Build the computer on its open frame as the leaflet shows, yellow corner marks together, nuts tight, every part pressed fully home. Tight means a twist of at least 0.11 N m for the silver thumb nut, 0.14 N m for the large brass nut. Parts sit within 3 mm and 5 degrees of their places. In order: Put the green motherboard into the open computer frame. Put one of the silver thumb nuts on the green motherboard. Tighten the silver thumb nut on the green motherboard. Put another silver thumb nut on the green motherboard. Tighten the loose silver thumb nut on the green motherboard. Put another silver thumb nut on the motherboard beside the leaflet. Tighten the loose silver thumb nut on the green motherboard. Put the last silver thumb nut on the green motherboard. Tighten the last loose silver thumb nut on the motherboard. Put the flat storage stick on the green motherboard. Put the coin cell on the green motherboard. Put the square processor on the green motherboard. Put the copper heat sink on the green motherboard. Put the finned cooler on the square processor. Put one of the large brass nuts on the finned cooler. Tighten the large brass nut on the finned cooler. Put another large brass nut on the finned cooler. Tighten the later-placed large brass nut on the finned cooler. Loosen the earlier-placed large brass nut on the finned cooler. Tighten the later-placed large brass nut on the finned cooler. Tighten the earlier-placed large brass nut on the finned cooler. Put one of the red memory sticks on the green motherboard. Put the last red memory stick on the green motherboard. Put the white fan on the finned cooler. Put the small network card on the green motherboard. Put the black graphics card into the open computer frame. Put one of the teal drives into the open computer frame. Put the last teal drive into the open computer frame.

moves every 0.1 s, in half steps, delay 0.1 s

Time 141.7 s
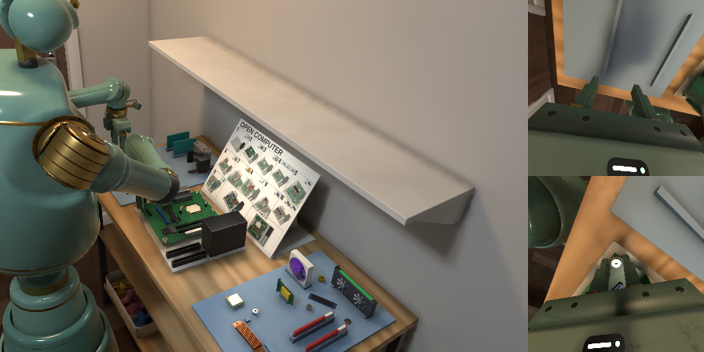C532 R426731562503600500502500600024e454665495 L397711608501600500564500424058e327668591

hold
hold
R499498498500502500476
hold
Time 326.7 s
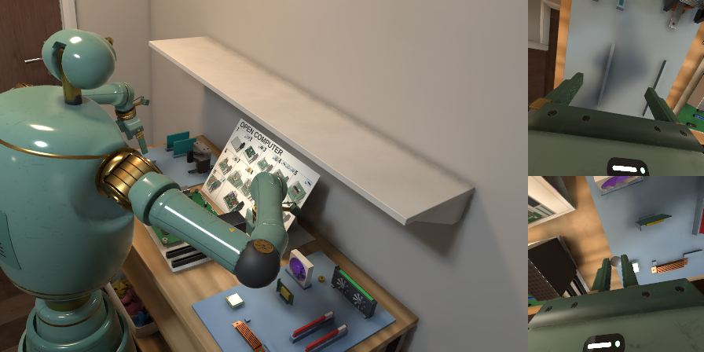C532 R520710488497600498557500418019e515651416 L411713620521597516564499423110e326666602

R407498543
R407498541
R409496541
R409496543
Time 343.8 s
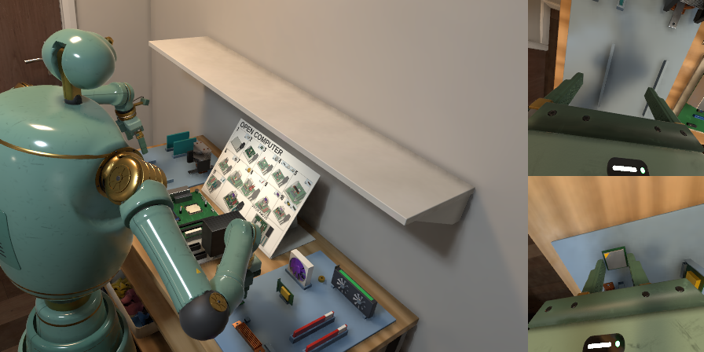C532 R509733469502600497579501561040e493669399 L411713620521596516564499423110e326666602

R500500500500500500494
hold
R500500500500500500494
hold
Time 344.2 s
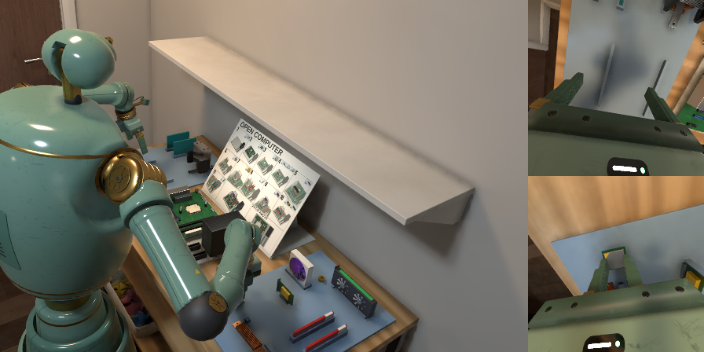C532 R509734469502600497579500561027e492670398 L411713620521596516564499423110e326666602

R499500498500500500494
hold
R498500501500500500494
hold
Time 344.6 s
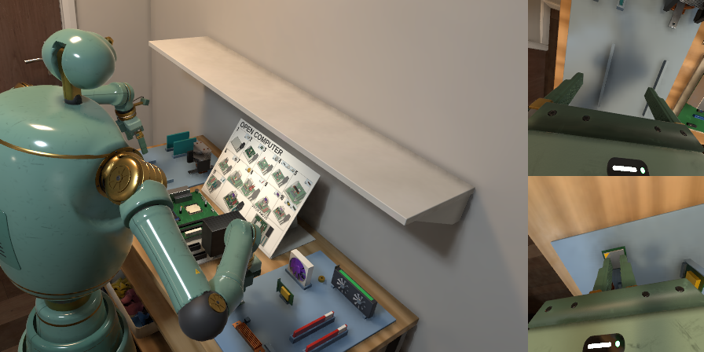C532 R509734469502600497579500561015e492670398 L411713620521596516564499423110e326666602

R500500500500500500497
hold
hold
hold
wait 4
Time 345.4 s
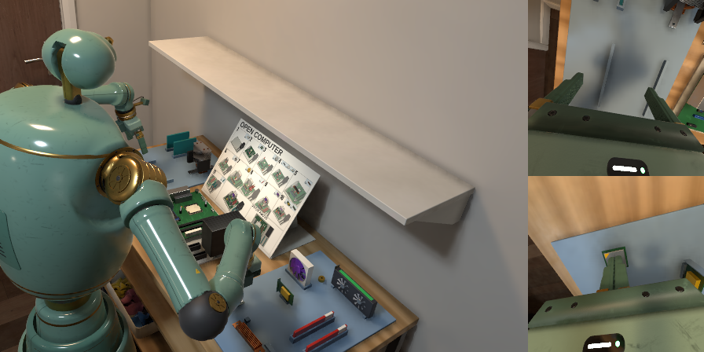C532 R509734469502600497579500561001e492670398 L411713620521596516564499423110e326666602

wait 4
R500500500500500500540
R500500500500500500540
R500500500500500500537
hold
hold
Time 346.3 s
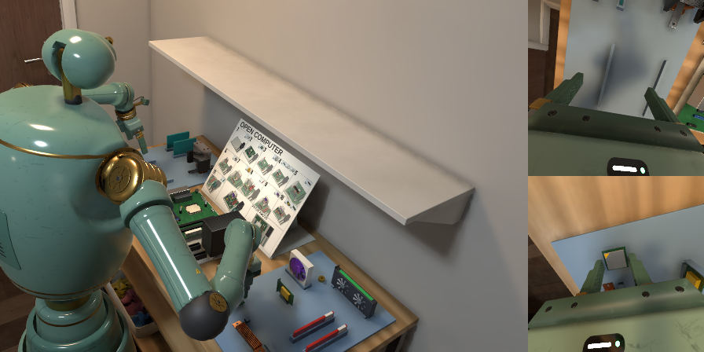C532 R509734469502600497579501561044e492670399 L411713620521596516564499423110e326666602

hold
R498502501
R498504501500498500500
R498504501
hold
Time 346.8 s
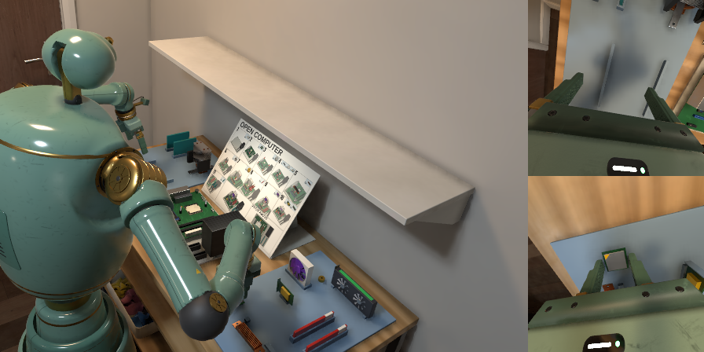C532 R509734469502600497579500562044e492670399 L411713620521596516564499423110e326666602

hold
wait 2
R500498500500500500494
hold
R499500498500500500494
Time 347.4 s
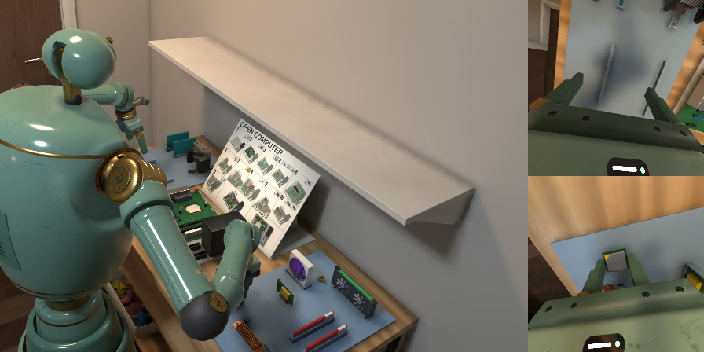C532 R509734469502600497579501562038e492670399 L411713620521596516564499423110e326666602

R499500498500500500494
R500500500500500500494
hold
R500500500500500500494
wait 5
R498494501
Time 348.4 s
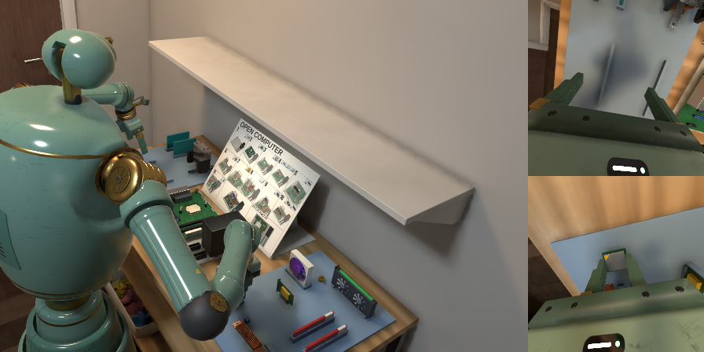C532 R509734469502600497578501562033e492670399 L411713620521596516564499423110e326666602

R497488499
R497480499
R500474500
R500472500
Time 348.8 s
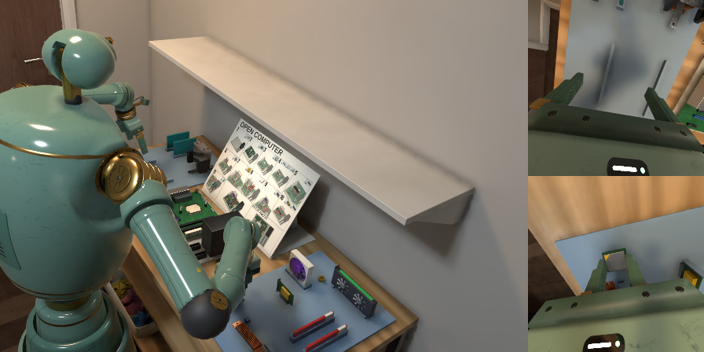C532 R509731469502600497578500562033e493668398 L411713620521596516564499423110e326666602

R500474500
R502478499
R500484500
R500492500
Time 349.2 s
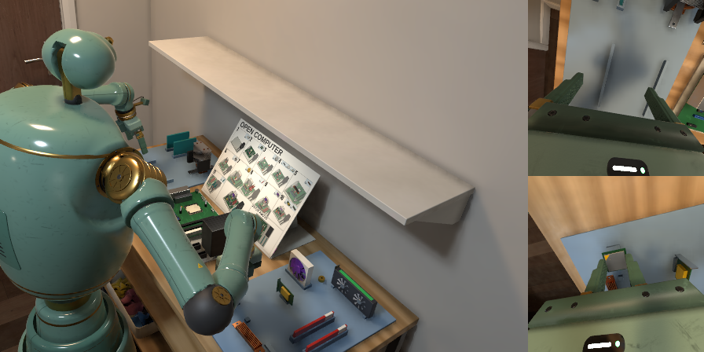C532 R509726469502600497578500562033e494665398 L411713620521596516564499423110e326666602

hold
hold
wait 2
R497490510
R498480522
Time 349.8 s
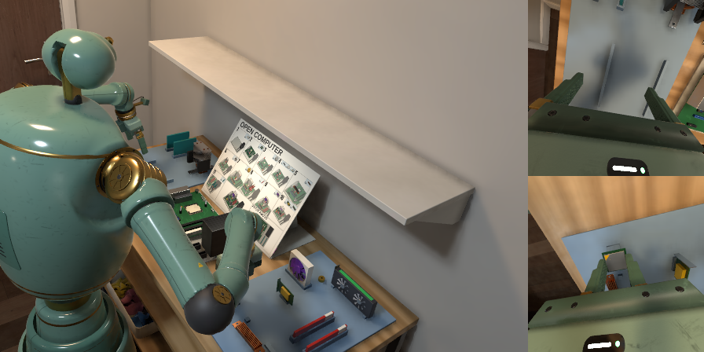C532 R509726469502600497578501562033e495664398 L411713620521596516564499423110e326666602

R498466539
R497458551e570432547
R496464545
R499474530
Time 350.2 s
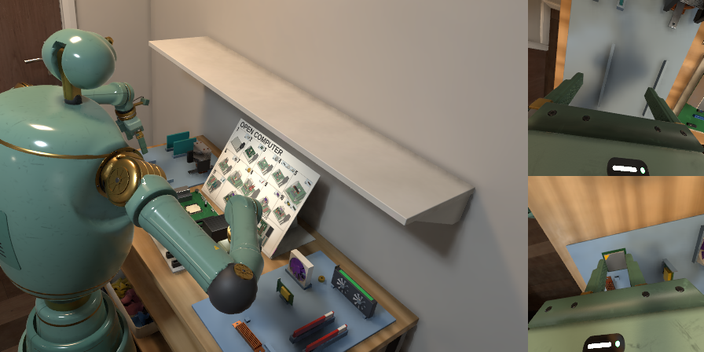C532 R508719477502600496578501562033e506654405 L411713620521596516564499423110e326666602

R500478526e512520519
R498478529
R497470540
R495464552
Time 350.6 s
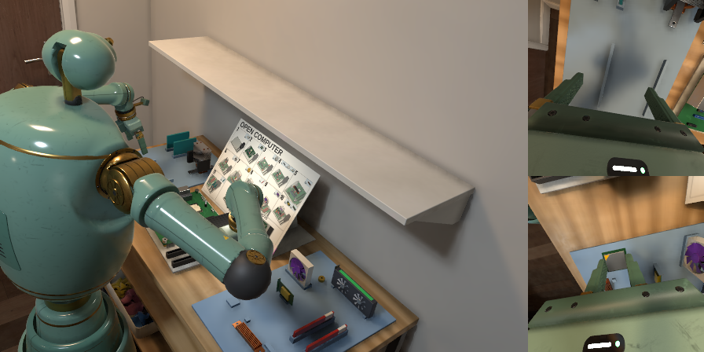C532 R508714483502600497579501562033e511655411 L411713620521597516564499423110e326666602

R486472562500502500500
R476484570500504500500
R469488575
R465488574502504499500
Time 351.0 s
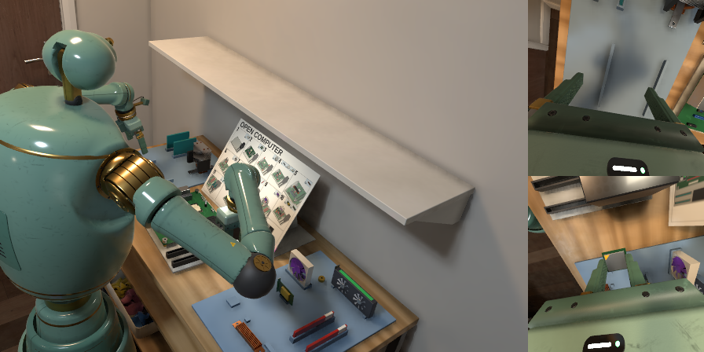C532 R505708497501600496579501561033e516668426 L411713620521597516564499423110e326666602

R465488574502504499500
R465488574502504499500
R465490574502504499500
R465492574501504502500
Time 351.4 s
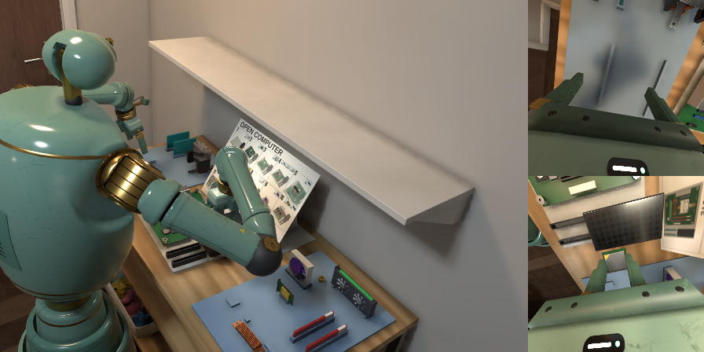C532 R497706513502600497581500559033e520671448 L411713620521597516564499423110e326666602

R460500578e490512594
R453510583
R448516585
R449516587
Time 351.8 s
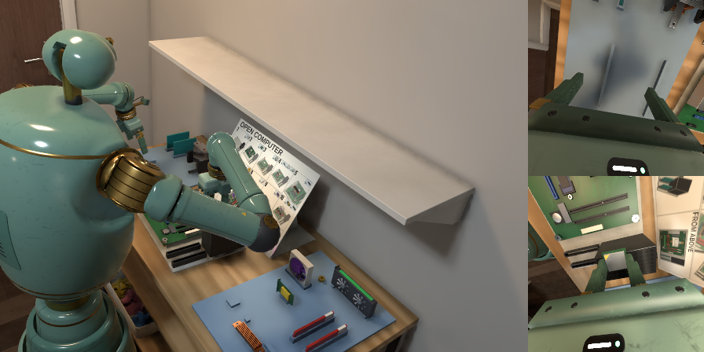C532 R488706530501600496582501557033e518673469 L411713620521596516564499423110e326666602

R448516585
R448516585
R447514583e446520580
R451518578
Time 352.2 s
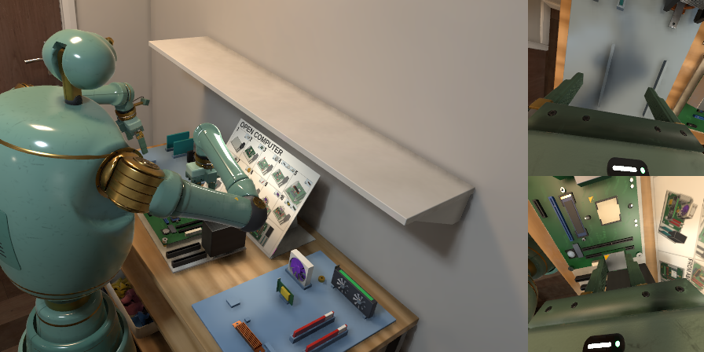C532 R477710549502600496582501557033e510675489 L411713620521597516564499423110e326666602

R463536558
R477556535
R491564514e458556493
R498558501
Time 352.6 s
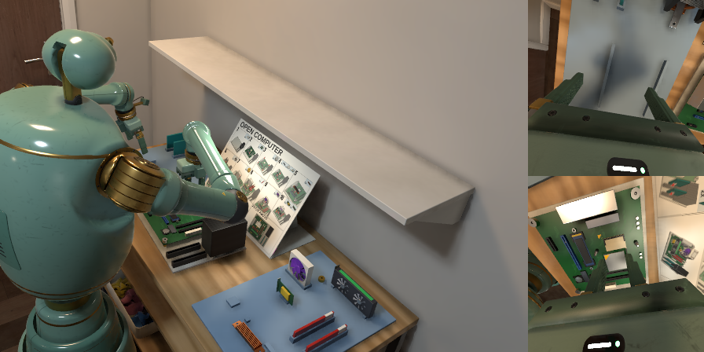C532 R469718563502600496582501557033e498682500 L411713621521597516564499423110e326666602

R500536496
hold
R501502497
hold
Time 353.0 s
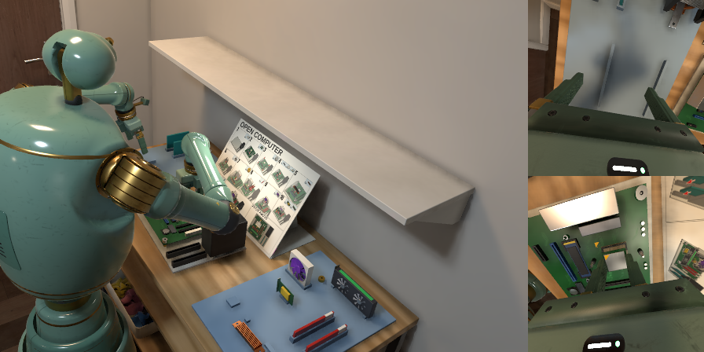C532 R469726563502600497582500557033e494688497 L411713620521596516564499423110e326666602

hold
hold
R499504498
R499508498
R500510500
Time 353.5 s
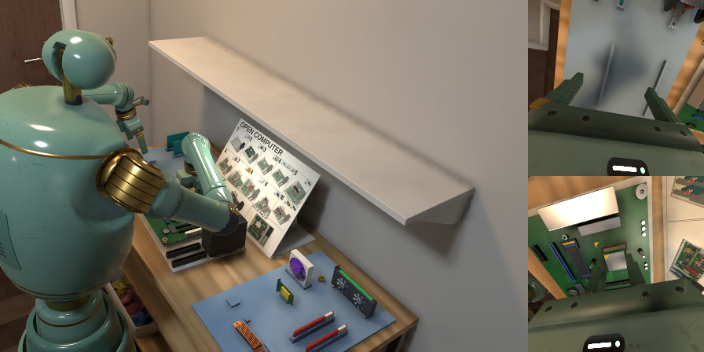C532 R469727563501600497582501557033e494689497 L411713620521597516564499423110e326666602

R500510500
R499510498
R499510498
hold
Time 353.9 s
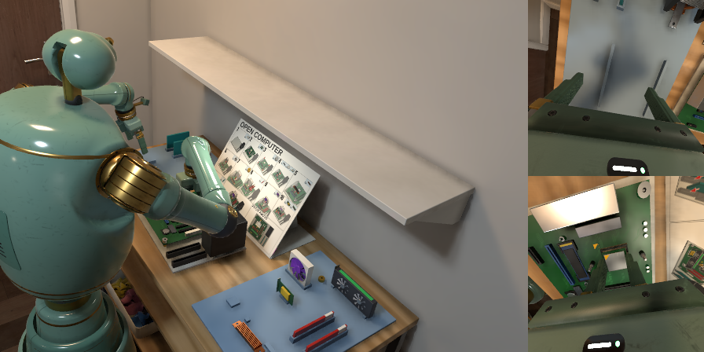C532 R469729563501600497582501557033e493690496 L411713620521597516564499423110e326666602

hold
R499500498
hold
hold
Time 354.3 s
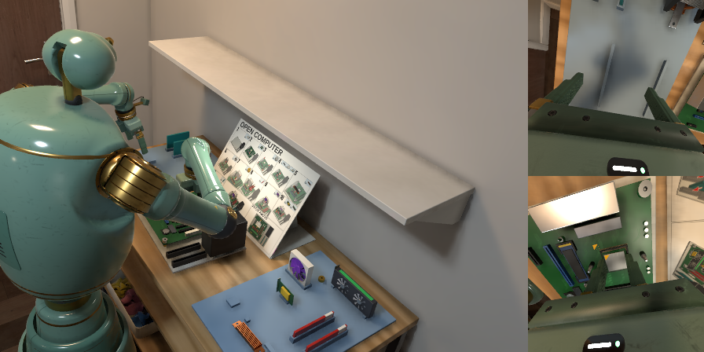C532 R469730562501600497582501557033e493691496 L411713620521596516564499423110e326666602

hold
hold
R502500499
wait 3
R500500500
hold
R499502498
R499504498
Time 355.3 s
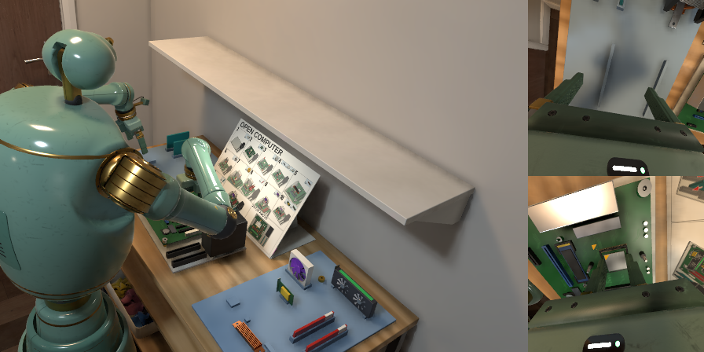C532 R469730563501600497582501557033e493691496 L411713620521596516564499423110e326666602

hold
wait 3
R502504499
hold
R502506499
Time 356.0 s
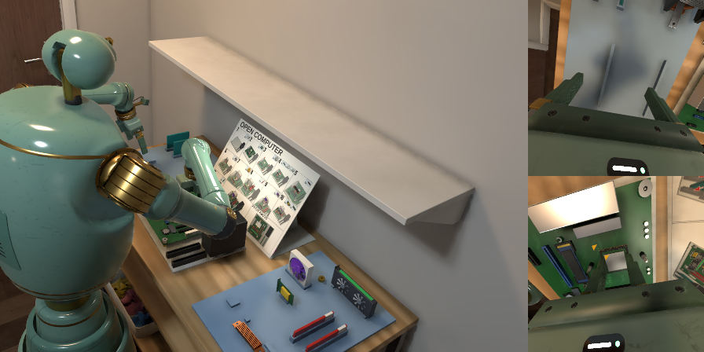C532 R469731563501600497582501557033e493691496 L411713620521596516564499423110e326666602

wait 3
R502504499
R502502499
hold
hold
R502502499500500500514
R502502499500500500506
hold
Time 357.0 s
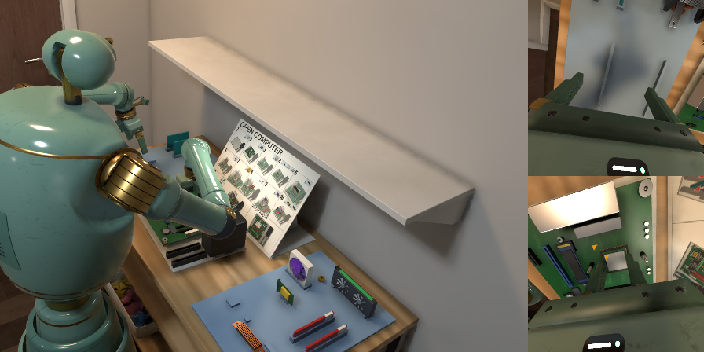C532 R469731562501600497582501557048e493691496 L411713620521596516564499423110e326666602

hold
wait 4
R500496500
R500492500
R502490499e499500503
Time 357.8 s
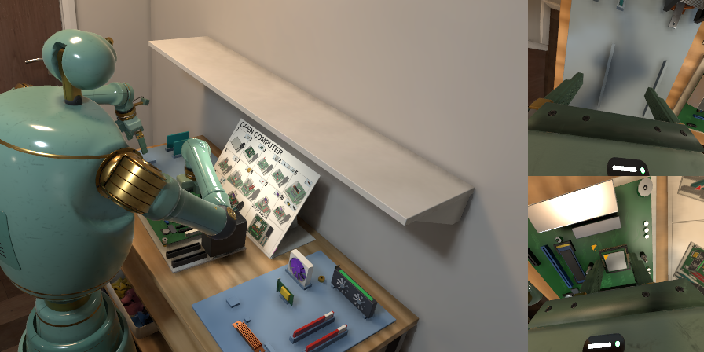C532 R469731563501600497582501557047e493691496 L411713620521596516564499423110e326666602

R499490498
hold
hold
hold
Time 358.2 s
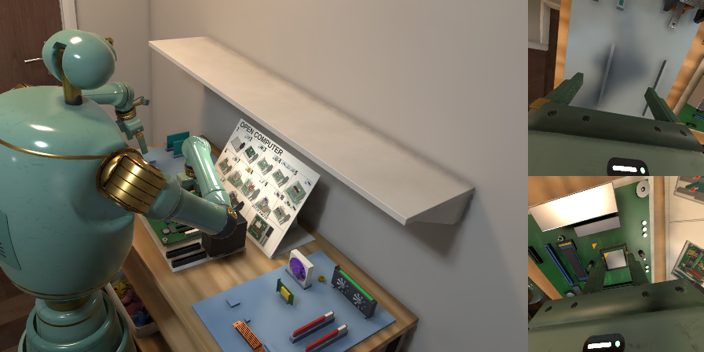C532 R469729563501600497582501557039e493691496 L411713620521596516564499423110e326666602

R500500500500500500461
R500502500
hold
hold
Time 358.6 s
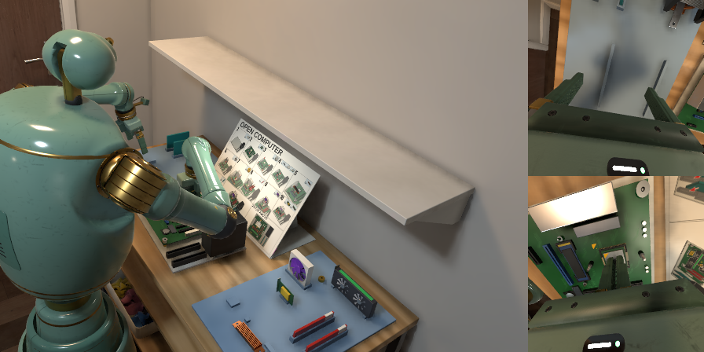C532 R469730563501600497582501557000e493691496 L411713620521596516564499423110e326666602

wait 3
R499500498
R499502498
hold
R499502498
hold
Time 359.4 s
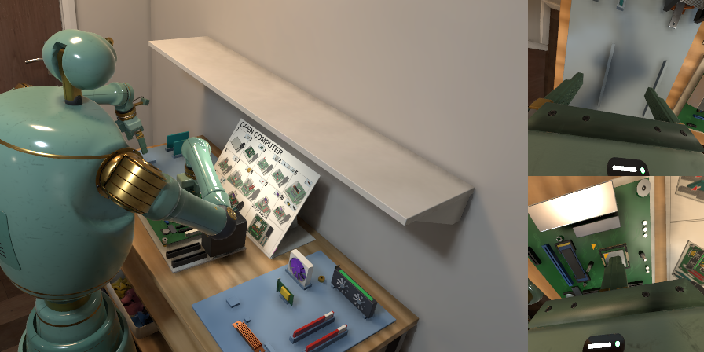C532 R469730563501600497582501557000e493691496 L411713620521596516564499423110e326666602

hold
hold
R500502500
R500504500
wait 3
R499506498
R499508498
R499510498
R499512498
hold
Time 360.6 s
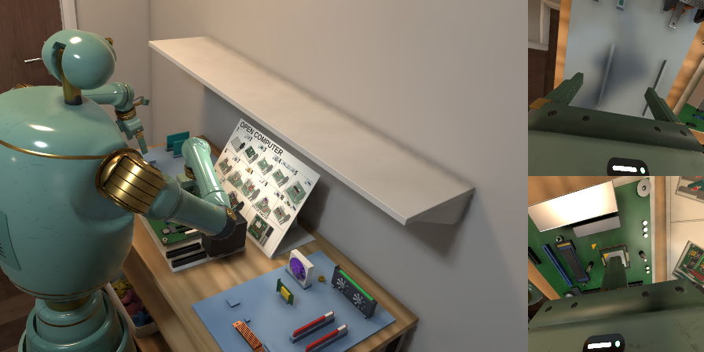C532 R469730563502600497582500557000e492691496 L411713620521596516564499423110e326666602

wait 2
R499500498
R497486499500500500514
R500470500500500500507
R502460499500500500508
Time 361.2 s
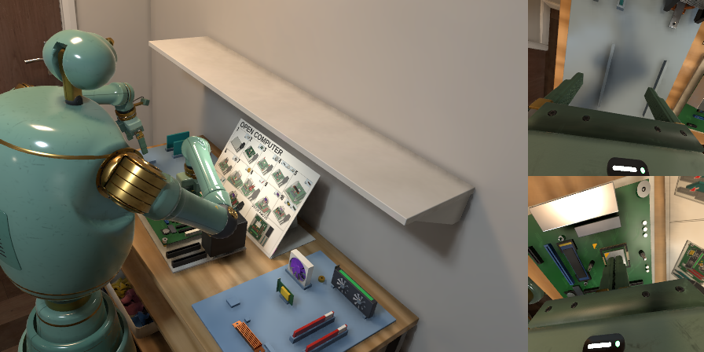C532 R469728563502600497582500557014e493690496 L411713621521597516564499423110e326666602

R500460500
R497464499
R497478499
R500492500
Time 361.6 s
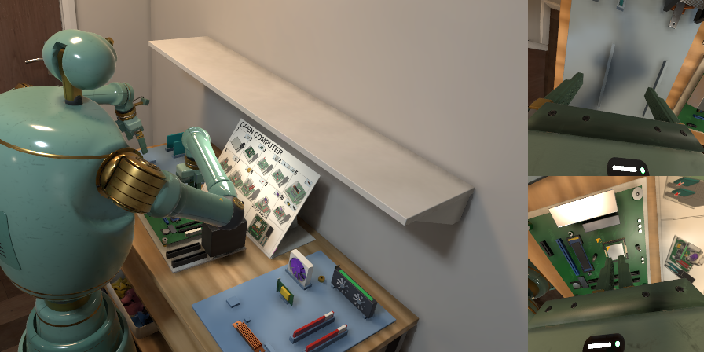C532 R469720562502600497582500557009e497685498 L411713621521596516564499423110e326666602

hold
hold
hold
hold
R501492493500500500503
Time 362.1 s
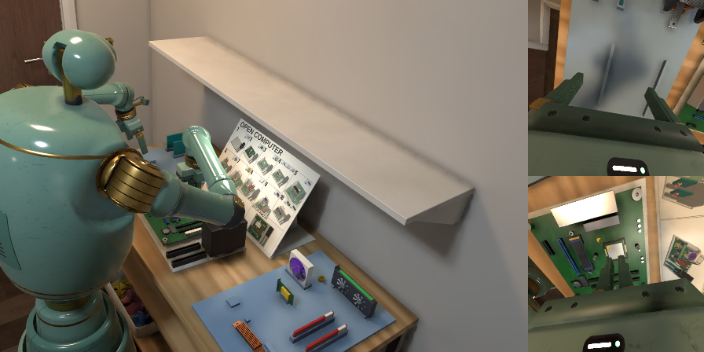C532 R469720563501600497582501557009e498684499 L411713620521596516564499423110e326666602

R506484487500500500510e510492494
R512474480
R516466474500500500506
R517462472
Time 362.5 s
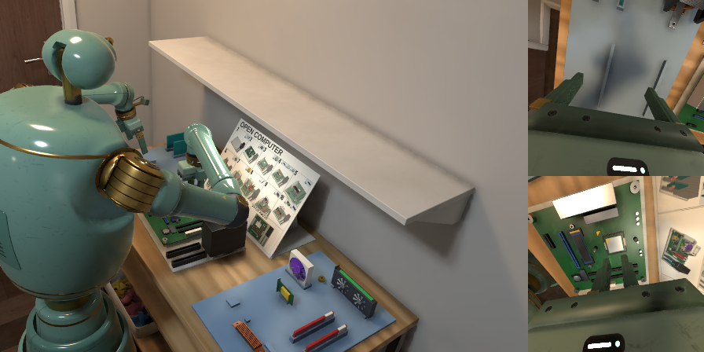C532 R471716559502600497582500557026e500682497 L411713620521596516564499423110e326666602

R518464469500500500503
R526472451e545466463
R535482432498498501503
R541488425
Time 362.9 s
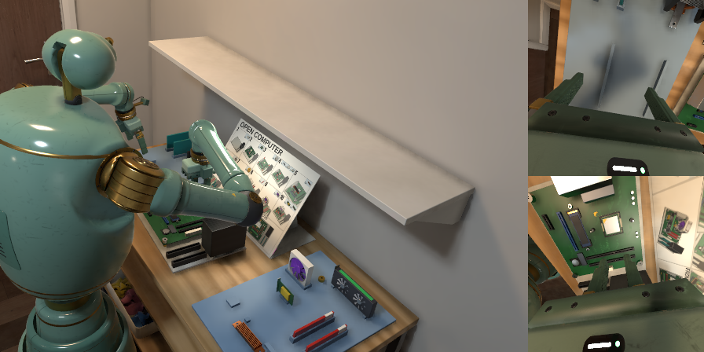C532 R476709550502600498582500557031e509675492 L411713621521597516564499423110e326666602

R542490423498498501503
R542490423
R544488427498498501504e526490419
R544488427
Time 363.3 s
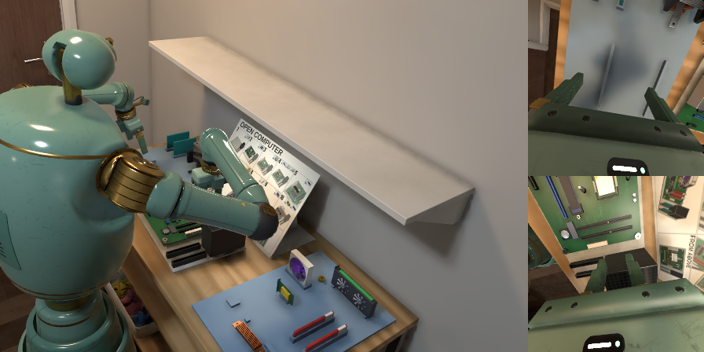C532 R485706534501600498581500558038e518671475 L411713620521596516564499423110e326666602

R543490425
R540498422
R538504422e499494406
R539506420499500498500
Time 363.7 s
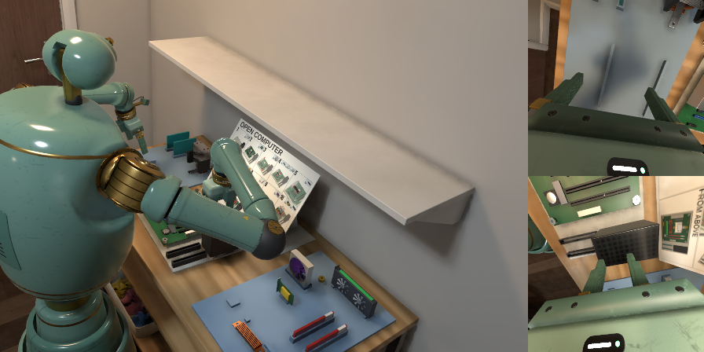C532 R495705518501600497581500559038e522668455 L411713620521596516564499423110e326666602

R538508418
R538510418
R537510419
R537510419
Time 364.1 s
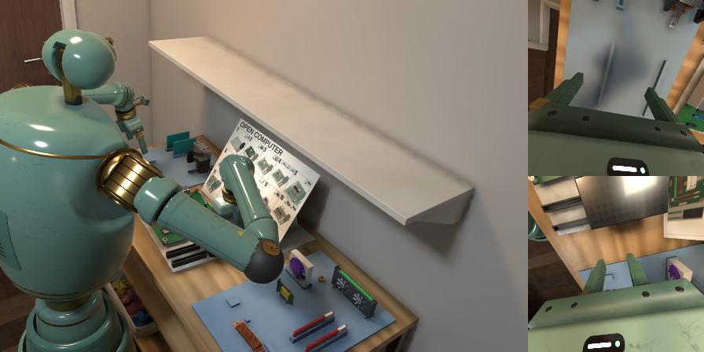C532 R503707500502600497581500559038e519664433 L411713620521596516564499423110e326666602

R536510417
R531514416
R525518417500498500500
R520522415500496500500
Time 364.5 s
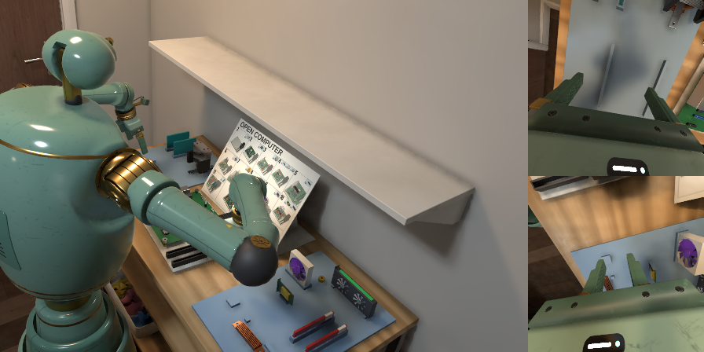C532 R511710482502600497581500559038e513646412 L411713620521596516564499423110e326666602

R522522414
R524522413500498500500
R523522411
R518520411500498500500
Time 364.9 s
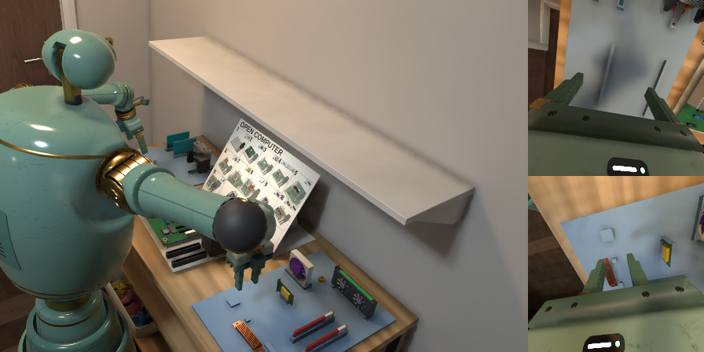C532 R516716463502600497579500561038e505620405 L411713620521596516564499423110e326666602

R514522415
R505536431
R499548449
R497534471
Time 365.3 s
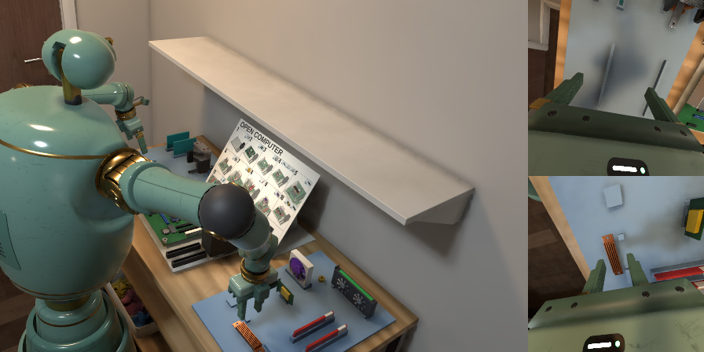C532 R518723446502600497579500562038e499612403 L411713620521596516564499423110e326666602

hold
hold
hold
hold
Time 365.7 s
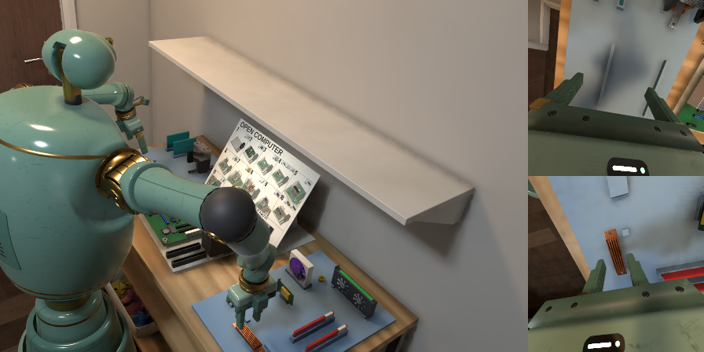C532 R518726444502600497579500562038e500613403 L411713620521596516564499423110e326666602

hold
hold
hold
R501500502
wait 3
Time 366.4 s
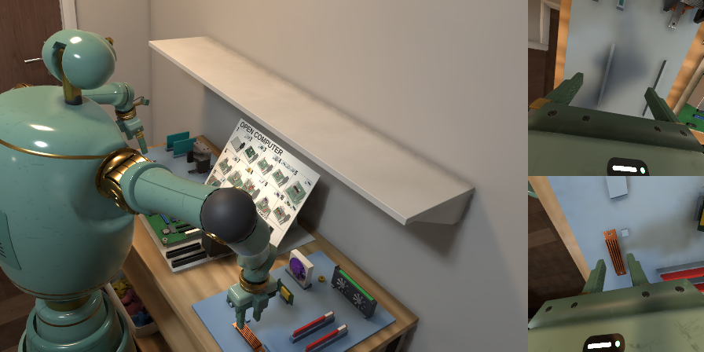C532 R518726444502600497579500562038e500614403 L411713620521596516564499423110e326666602

R500502500500498500500
R502506499500498500503
R502510499500498500500
R499514498500498500495
R499516498500496500500
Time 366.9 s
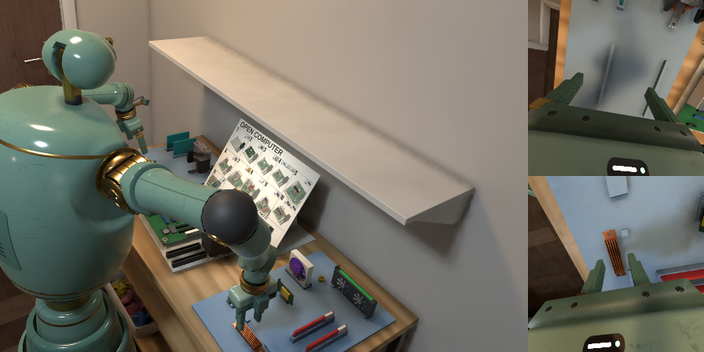C532 R518727444502600497578500563041e501615403 L411713620521596516564499423110e326666602

R499518498
R501518497500498500500
R499518498500498500500
R497516499
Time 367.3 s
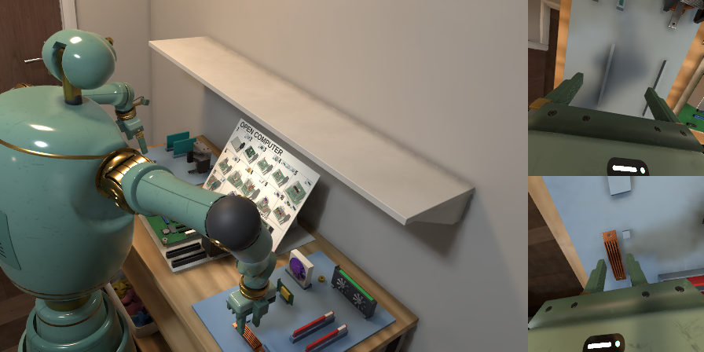C532 R519731444502600497577500564036e502618403 L411713620521596516564499423110e326666602

R500514500
R500514500
R500514500
R500510500
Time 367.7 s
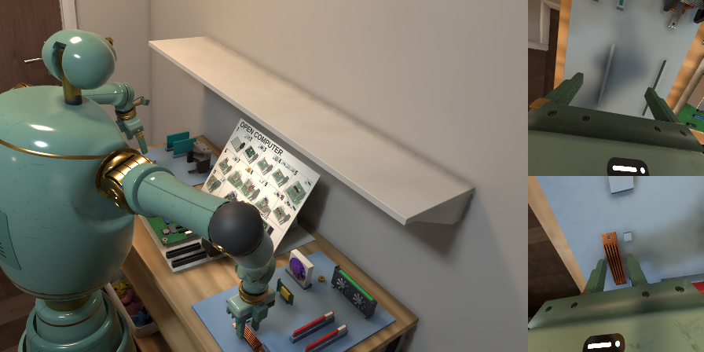C532 R518735444502600497576500565036e504621403 L411713620521596516564499423110e326666602

R498506501
R498504501
hold
hold
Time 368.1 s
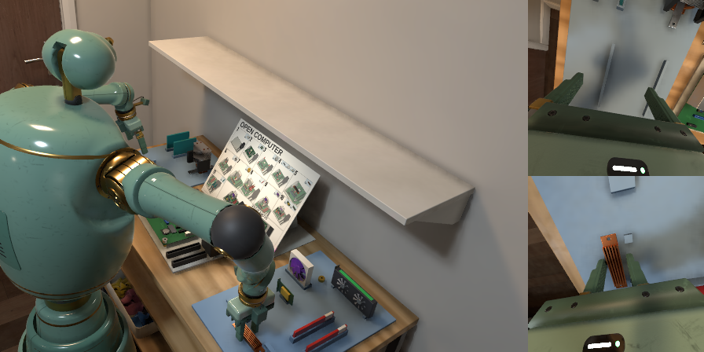C532 R518737444502600497576500565036e504623404 L411713620521596516564499423110e326666602

hold
hold
hold
R499498498
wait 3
R500500500500500500464
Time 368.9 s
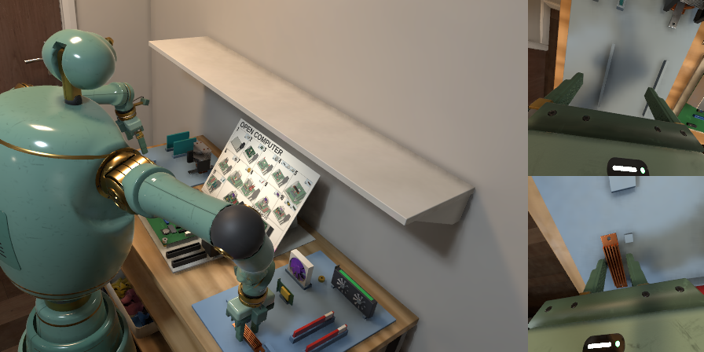C532 R518736444502600497576500565036e504623404 L411713620521596516564499423110e326666602

hold
hold
hold
hold
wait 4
